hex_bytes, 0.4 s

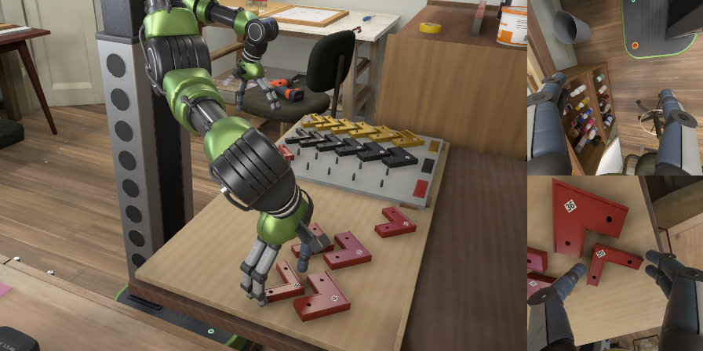R 44 487 559, 0 100 0, -72 0 -69, 85, tips 0 -51 145, 12 50 147, -12 51 147. L -5 502 1380, 19 96 -19, -76 27 59, 126, tips 0 75 145, 12 -74 147, -12 -74 147. Base. Camera 1420, 2 48 88, 100 -3 0

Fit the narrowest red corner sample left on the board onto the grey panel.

8067F383B800800800536800800800800800800800800800800800800800800800000800800800800800800800800800800800800
